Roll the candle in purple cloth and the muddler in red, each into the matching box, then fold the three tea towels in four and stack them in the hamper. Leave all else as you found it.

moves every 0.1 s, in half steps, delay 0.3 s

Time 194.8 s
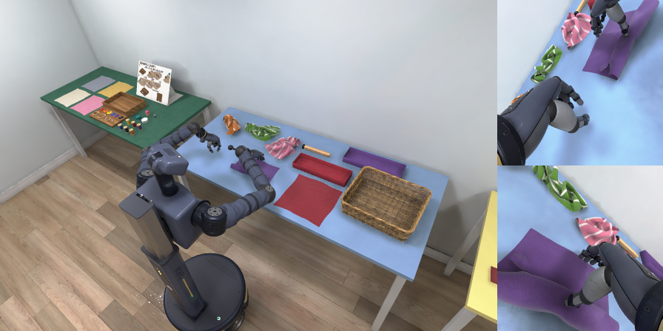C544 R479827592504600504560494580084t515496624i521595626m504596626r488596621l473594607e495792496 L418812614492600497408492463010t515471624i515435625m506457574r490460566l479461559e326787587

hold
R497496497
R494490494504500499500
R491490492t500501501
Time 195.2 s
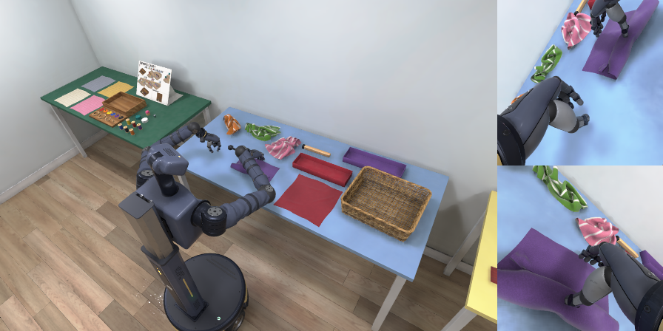C544 R480827592504600504560494580083t515498624i521595626m504596625r488596621l473594607e495792496 L418812614492600497408492463010t515471624i515435625m506457574r490460566l479461559e326787587

R490494487t500498500
R488498486t500497500
R488500483
R487504482
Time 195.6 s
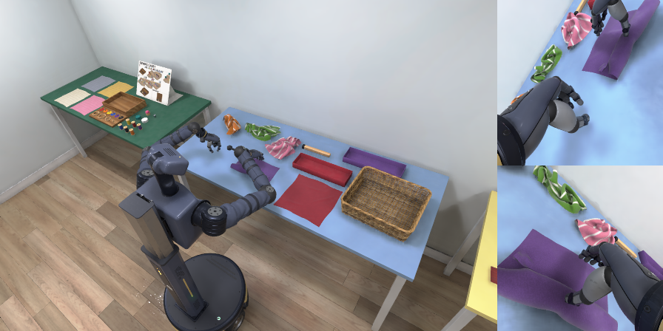C544 R478825590504600506560492580080t515501625i521595626m504596625r488596621l473595607e496792495 L418812614492600497408492463010t515471624i515435625m506457574r490460566l479461559e326787587

R487504482
R490506485
R491506489
R494512492
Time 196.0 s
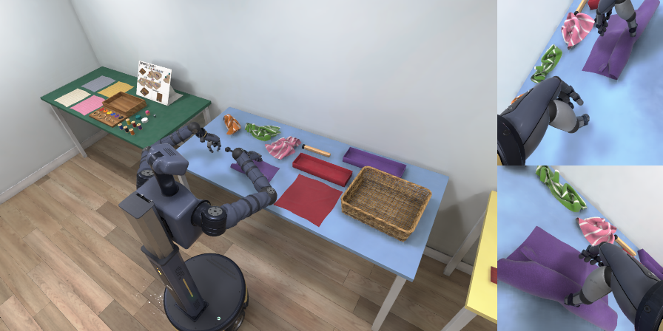C544 R475826587505600506560492580083t515498624i521595626m504596625r488596621l473595607e497794494 L418812614492600497408492463010t515471624i515435625m506457574r490460566l479461559e326787587

R497516494e503502494
R497520497
R499522499
R503522503
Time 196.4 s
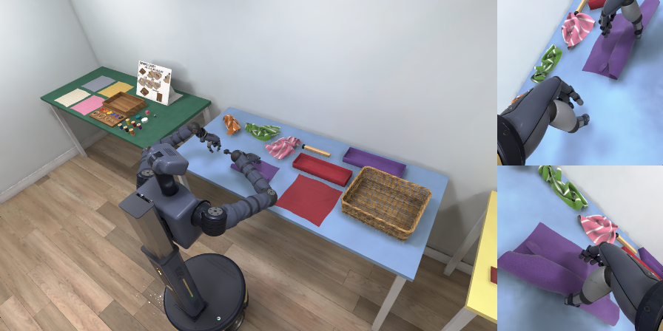C544 R474828585505600506560492580083t515498624i521595626m504596626r488596621l473595607e497795493 L418812614492600497408492463010t515471624i515435625m506457574r490460566l479461559e326787587

R507518507
R509508511
R510498515
R510486515
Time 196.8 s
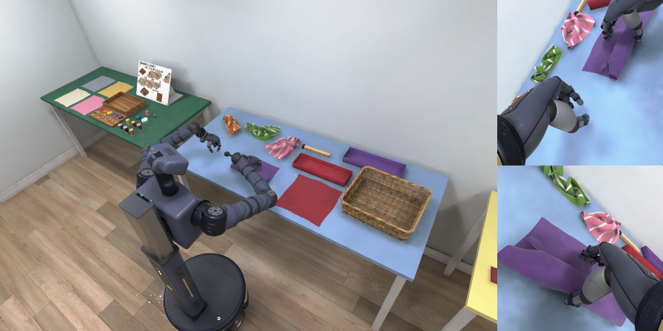C544 R474832585504600506560492580083t515498624i521595626m504596625r488596621l473595607e497797492 L418812614492600497408492463010t515471624i515435625m506457574r490460566l479461559e326786587

R509482511
R507482510
R507484510t499500500
R509484511
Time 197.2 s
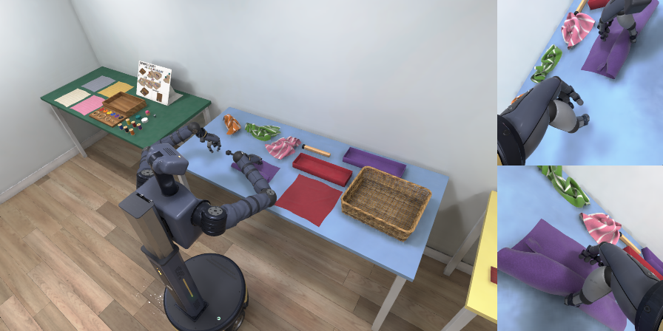C544 R476831588504600506560492580083t515498624i521595626m504596625r488596621l473595607e496796493 L418812614492600497408492463010t515471624i515435625m506457574r490460566l479461559e326786587

R510486513
R512490514
R512496514
R512498514t500501500
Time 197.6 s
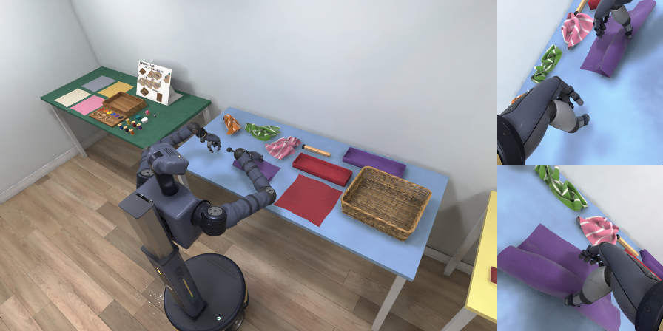C544 R478828590504600506560492580084t515497624i521595626m504596625r488596621l473595607e496794494 L418812614492600497408492463010t515471624i515435625m506457574r490460566l479461559e326786587

R512498517
R510500515
R510502513
R512502514
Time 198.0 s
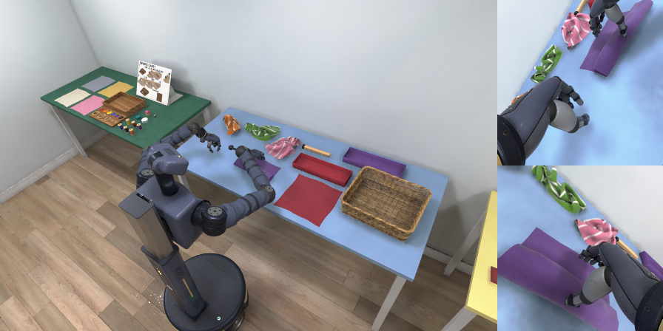C544 R481827593504600506560492580084t515497624i521595626m504596625r488596621l473595607e495793496 L418812614492600497408492463010t515471624i515435625m506457574r490460566l479461559e326786587

R510502513
R507502507t500502500
hold
R500502500
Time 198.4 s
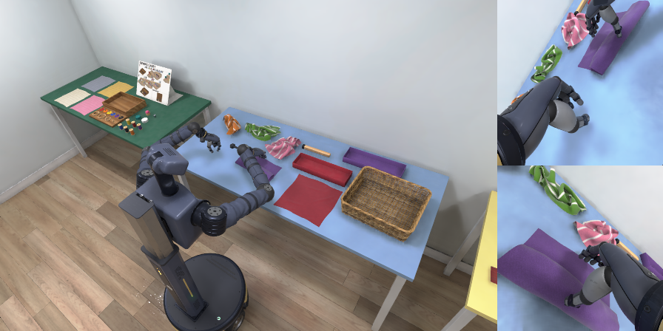C544 R483827596504600506560493580084t515497624i521595626m504596625r488596621l473595607e494792498 L418812614492600497408492463010t515471624i515435625m506457574r490460566l479461559e326786587

Rt501502501
Rt501506501i500499500m500497500r500496500l500496502
R499492496t500514501i500490500m500489500r500487500l500487502
R494482492t500512500m500488500r500487500e508488497
R491480486500502500500t500510500i500491500m500488500r500489500l500495500
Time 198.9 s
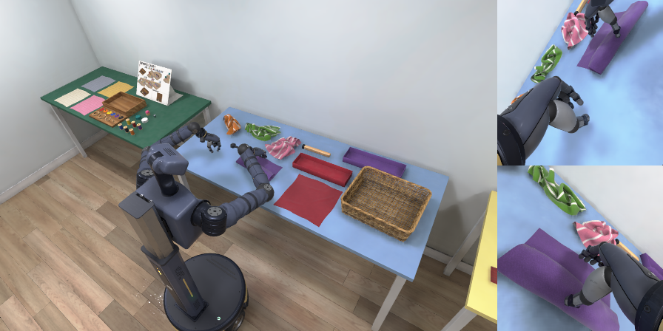C544 R483827597504600506560493580084t515497624i521595626m504596625r488596621l473595607e493792498 L418812614492600497408492463010t515471624i515435625m506457574r490460566l479461559e326786587

R488488478499504501500t500501500i500492500m500495500l500499500
R484494473499508501500t500502500i500497500m500496500
R482500472499510501500t500502500i500497500
R481504474497510500500
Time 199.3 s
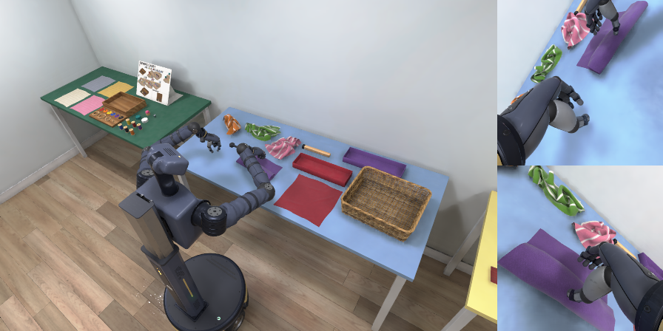C544 R482824595504600506561493579058t515511625i521584626m504582626r488581621l473583609e494790498 L418812614492600497408492463010t515471624i515435625m506457574r490460566l479461559e326786587

R483506475497510500500
R487504485t500510499i500494499m500497499
Rt500502499i500498499m500499499
Ri500501500m500501500
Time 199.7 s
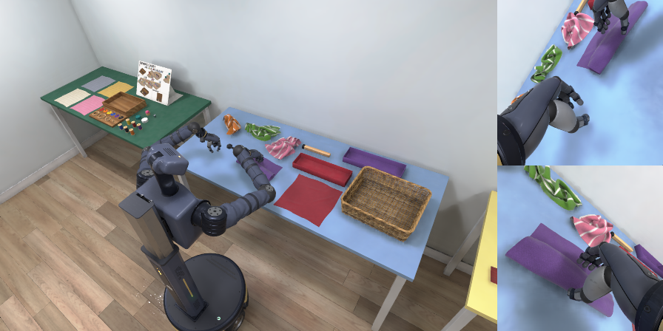C544 R478824589504600504566494575053t515512625i521580626m504579626r488580621l473582609e495792496 L418812614492600497408492463010t515471624i515435625m506457574r490460566l479461559e326786587

Rt500497500
R500500500
R500504500
R501512499
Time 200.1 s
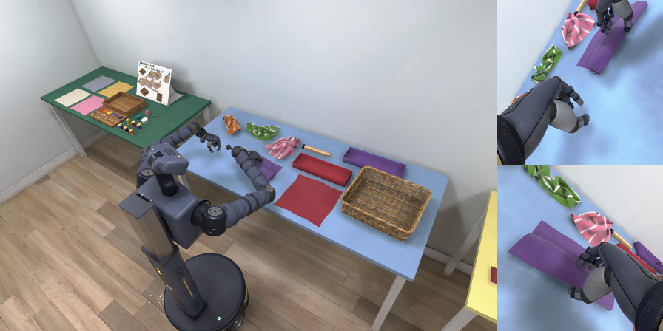C544 R477825587504600504567494574049t515515624i521579626m504579625r488580621l473582609e495792496 L418812614492600497408492463010t515471624i515435625m506457574r490460566l479461559e326786587

R500518497
R499520499
R499522499
R499522499500500503500
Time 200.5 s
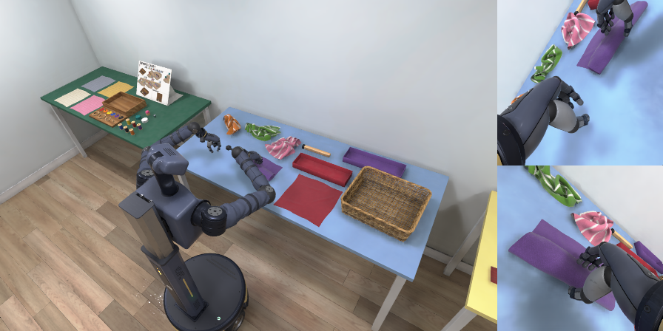C544 R477826587504600504567494574050t515515624i521580626m504579625r488580621l473582609e495793496 L418812614492600497408492463010t515471624i515435625m506457574r490460566l479461559e326786587

R500526497
R500530497i500498500m500498500
Rm500499500
R499502499
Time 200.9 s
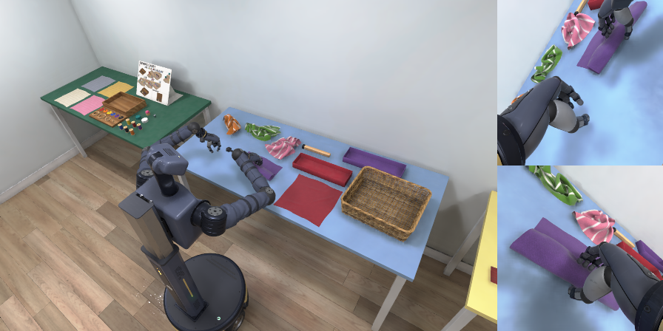C544 R477829587504600505567494574051t515515624i521581625m504581625r488580621l473582609e495795495 L418812613492600497408492463010t515471624i515435625m506457574r490460566l479461559e326786587

R499498499
hold
Rt500502500i500498500m500498500r500499500l500499500
Rt500505500i500495500m500495500r500495500l500496500
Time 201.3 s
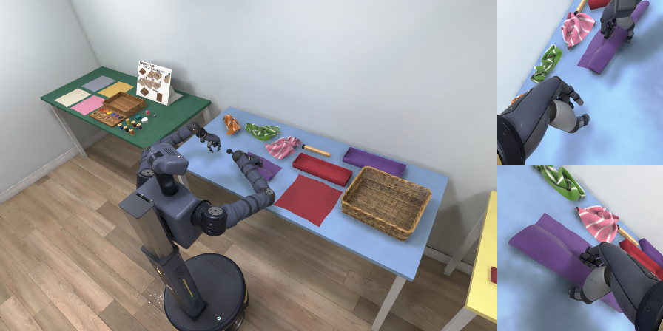C544 R477832587503600504567495574050t515515624i521579626m504579625r488580621l473582609e495797494 L418812614492600497408492463010t515471624i515435625m506457574r490460566l479461559e326786587

Ri500495500m500495500l500496500
Rt500504500i500495500m500495500r500495500l500496500
Rt500504500i500494500m500495500r500495500l500496500
Ri500494500m500495500r500495500l500496500
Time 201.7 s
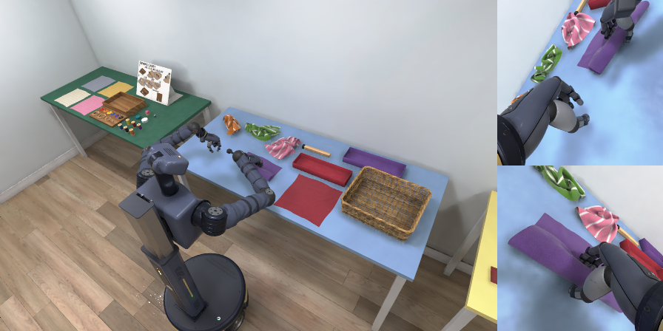C544 R477833587503600504567495574044t515517624i521577626m504576625r488577621l473579609e494797494 L418812614492600497408492463010t515471624i515435625m506457574r490460566l479461559e326786587

Rt500503500i500494500m500495500r499496500l500496500
Rt500504500i500494500m500495500r499496500l500496500
Ri500494500m500495500r500496500l500495500
Rt500504500i500493500m500495500r500495500l500496500
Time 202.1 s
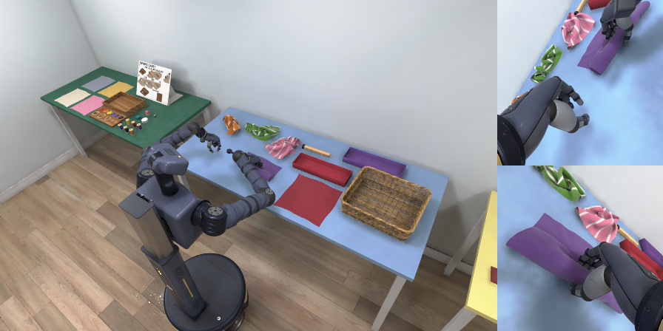C544 R477833587503600504567495574033t515522624i521570626m504570625r488571621l473574609e494797494 L418812614492600497408492463010t515471624i515435625m506457574r490460566l479461559e326786587

Rt500505500i500493500m500494500r500495500l500495500
Ri500491499m500494499r500495500l500495500
Rt500502500i500494499m500493499r500495500l500495500
Rm500493499r500495500l500495500
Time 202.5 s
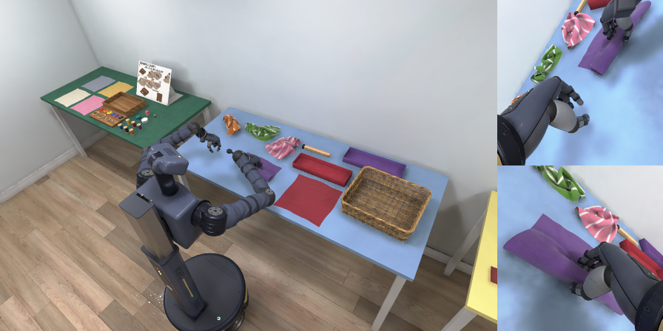C544 R477832587503600504567495574028t515523625i521565627m504565626r487565621l473569609e494797494 L418812614492600497408492463010t515471624i515435625m506457574r490460566l479461559e326786587

Rm500493499r500495500l500495500
Rm500492499r500494500l500495500
Rt500512498i499494498m500496498r500493500l500493500
Rt500507499i500496499m500496498r501496499l500496500
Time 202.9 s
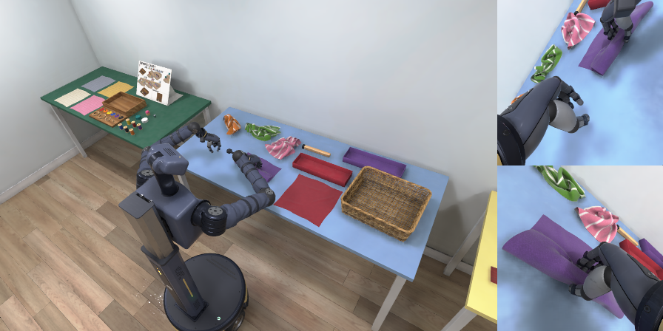C544 R477832587503600504567495574028t515519625i521562627m504561627r487560622l473563609e494797494 L418812614492600497408492463010t515471624i515435625m506457574r490460566l479461559e326786587

Ri500492499r501492499l500494500
Rt499512498i500495498m501495498r501496498l500498500
Rt500518497i499493497m501495498r501496498
Rt500523496i499492497m500494498r501495498
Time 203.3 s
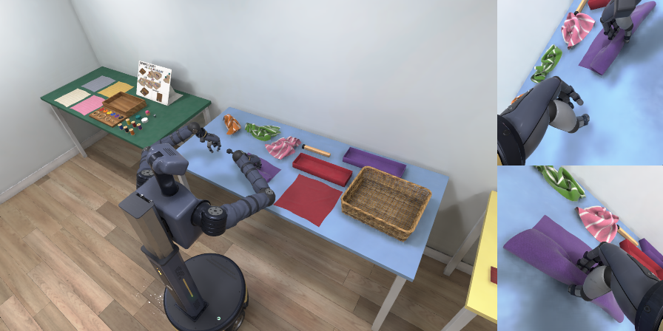C544 R477832587503600504567495574028t516518625i521561626m503559626r487557623l473556609e494797494 L418812614492600497408492463010t515471624i515435625m506457574r490460566l479461559e326786587

Rm500494498r500496498
hold
Ri500490497l500499500
hold
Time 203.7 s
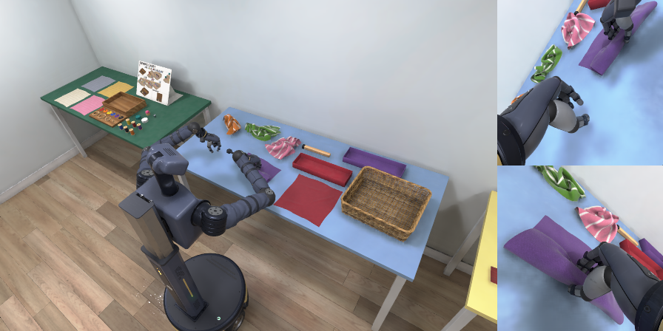C544 R477832587503600504567495574027t516518625i521561626m504559626r487556623l472554610e494797494 L418812614492600497408492463010t515471624i515435625m506457574r490460566l479461559e326786587

R501496499496500501500t500522495m500493497
R500490497490500507500r501497499
R497484497487500510500e500478511
R497482497486500512500l500499500
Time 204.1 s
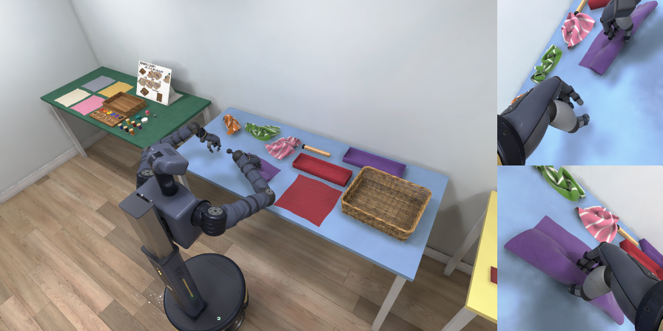C544 R477832587503600504567496574026t517518625i521561626m504559626r487556622l472554610e494797494 L418812614492600497408492463010t515471624i515435625m506457574r490460566l479461559e326786587

R497482497485498513500
R496486496483498514500
R496488493482498516500
R496490493481498517500
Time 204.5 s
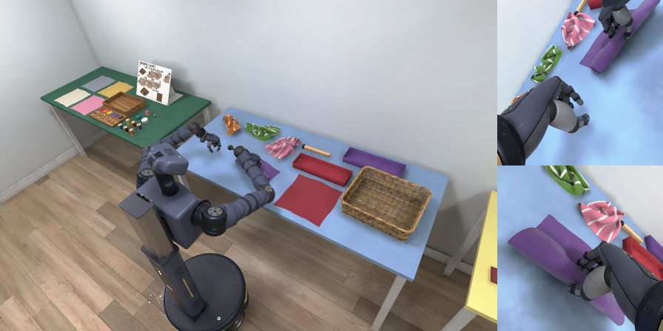C544 R476830586495600494567508574026t517519625i521561626m503559626r487556622l472553610e494793497 L418812614492600497408492463010t515471624i515435625m506457574r490460566l479461559e326787587

R496492493478498517500
R494494492478496517500
R493494490479496519500
R493494490479498519500
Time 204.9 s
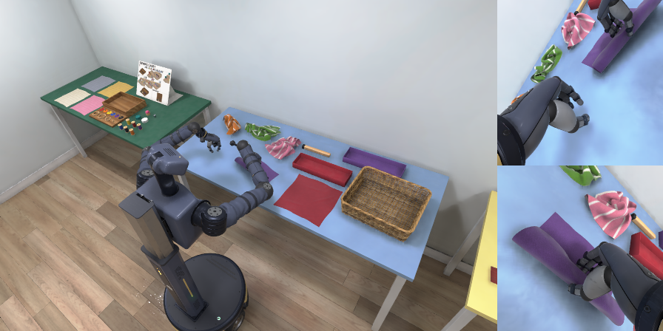C544 R474828584483597480564526572026t517519625i521562626m503559626r487556622l472553610e492790500 L418812614492600497408492463010t515471624i515435625m506457574r490460566l479461559e326787587

R493496490478498517500
R493498490476496519500
R493500490476496519500
R493500490478498517500
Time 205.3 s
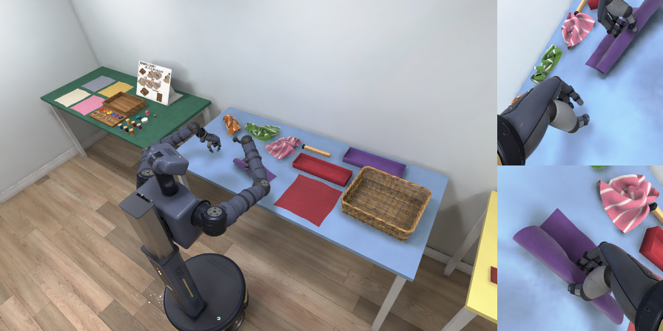C544 R472826582471589464557546568026t517519625i521562626m503559627r487556622l472553610e489788504 L418812614492600497408492463010t515471624i515435625m506457574r490460566l479461559e326787587

R493502490479500516500
R493502490480498515500m501492497e476478522
R494502492480498515500e474472522
R494500492480500515500e469472520
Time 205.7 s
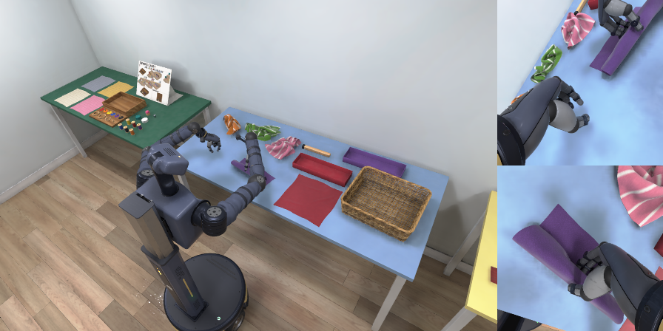C544 R470826579460576449548564560026t517519625i521562627m503559627r487556622l472553610e484785508 L418812614492600497408492463010t515471624i515435625m506457574r490460566l479461559e326787587

R494502492482500513500e465470525
R496504493483498512500e457472525
R497502494486498509500e444474527
R496500493489500509500
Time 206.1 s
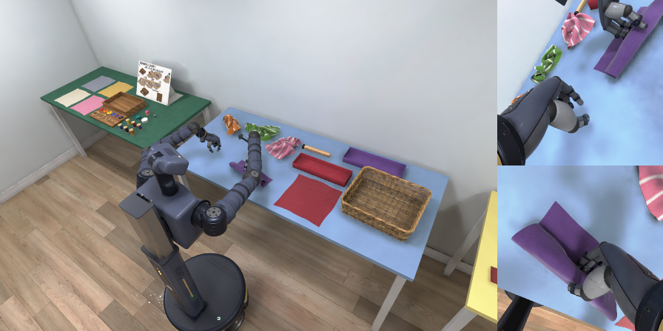C544 R468826577452563439539577550026t517520625i522562627m503560627r487556622l472553610e478780513 L418812614492600497408492463010t515471624i515435625m506457574r490460566l479461559e326787587

hold
hold
Re489494506
hold
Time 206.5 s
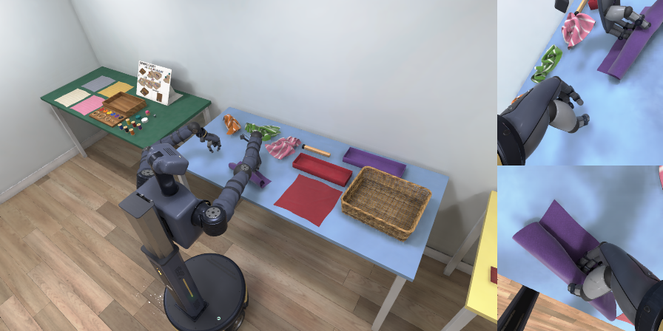C544 R467826575448553433533585542026t517520625i522562627m503560627r487556622l472553610e467774519 L418812614492600497408492463010t515471624i515435625m506457574r490460566l479461559e326786587

hold
hold
hold
hold
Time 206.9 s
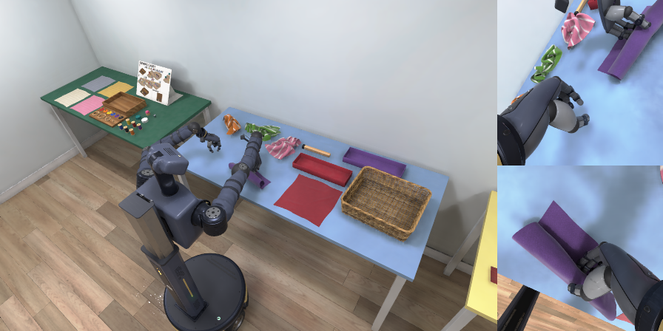C544 R468826575448553433533585542026t517520625i522562627m503560627r487556622l472553610e464773520 L418812614492600497408492463010t515471624i515435625m506457574r490460566l479461559e326786587

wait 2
R496502496499500501500e515510495
R493504490497500503500e535516489
R491508486496500501500
R490508485496500501500
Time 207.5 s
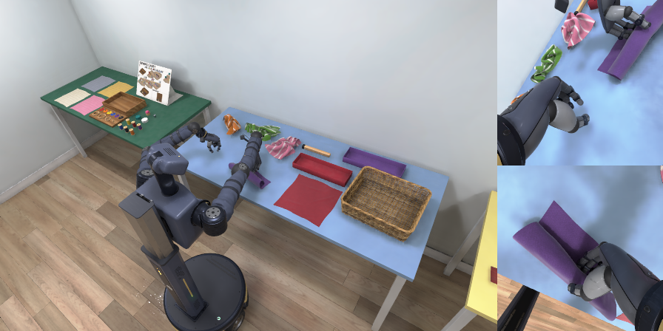C544 R467826575448554433533584542026t517520625i522562627m503560627r487556622l472553610e464774520 L418812614492600497408492463010t515471624i515435625m506457574r490460566l479461559e326786587

R486508483496500504500
R487508482496500504500e529512484
R488508483496500504500e527508484
R488508483e525506488
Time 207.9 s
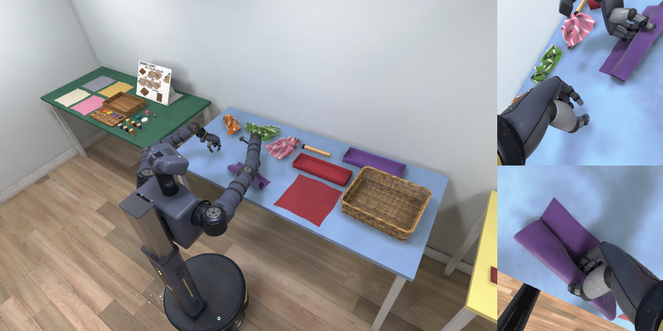C544 R466828573448551432532586540026t517520625i522562627m503560627r487556622l472553610e472777517 L418812614492600497408492463010t515471624i515435625m506457574r490460566l479461559e326787587

R488506486497500503500e517506488
R491506489497500503500e510502493
R496504493
hold
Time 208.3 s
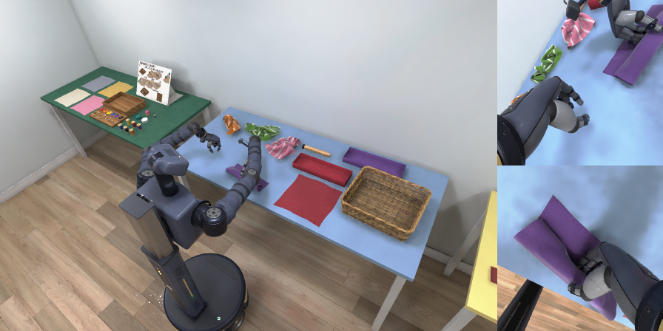C544 R463830569447548430530588538026t517520625i522562627m503560627r487556622l472553610e478780513 L418812614492600497408492463010t515471624i515435625m506457574r490460566l479461559e326787587

hold
R501506499
R500508497
R500508497499502501500
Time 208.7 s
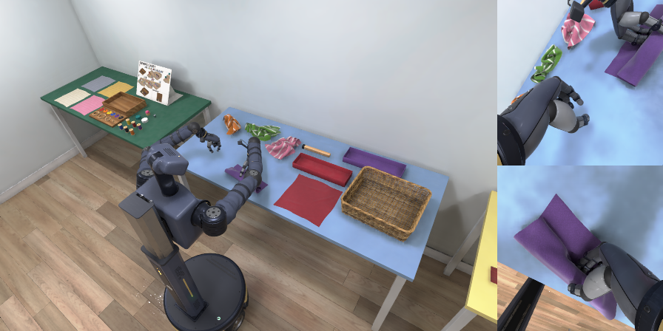C544 R461830568446547430529588537026t517520625i522562626m503559627r487556622l472553610e479780512 L418812614492600497408492463010t515471624i515435625m506457574r490460566l479461559e326787587

hold
hold
Rt499489500i500501500m500501500r500501500
Rm500501500
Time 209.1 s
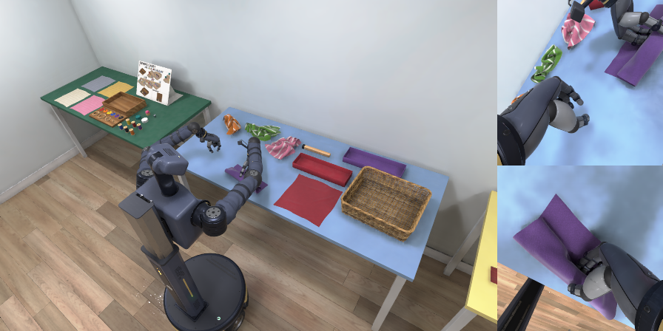C544 R461830568446547430529588538026t517519625i522561626m503559627r487555622l472553610e480780512 L418812614492600497408492463010t515471624i515435625m506457574r490460566l479461559e326787587

Rt499489499i500501500m500501500r500500501
Rt499492499
R500506497499500501500t499498500i500499500r500499500
hold
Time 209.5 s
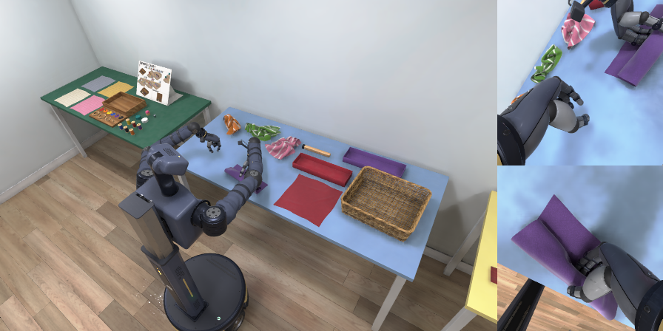C544 R462831568446548430529588538032t516512625i522561626m504557627r487556622l472553610e480780512 L418812614492600497408492463010t515471624i515435625m506457574r490460566l479461559e326787587

R500506497m500502500
Rt500501500m500502501
hold
hold
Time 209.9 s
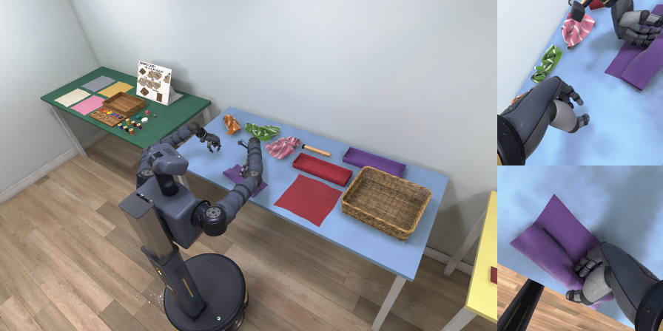C544 R462831568446548431529588538037t515507625i522561626m504556626r487555622l472553610e480780512 L418812614492600497408492463010t515471624i515435625m506457574r490460566l479461559e326787587

R501506501
R506506506m500502500e485490510
R510506510499500499500e479486513
R513504512501500499500e482488510
R510504513501500499500
R510504513503500497500
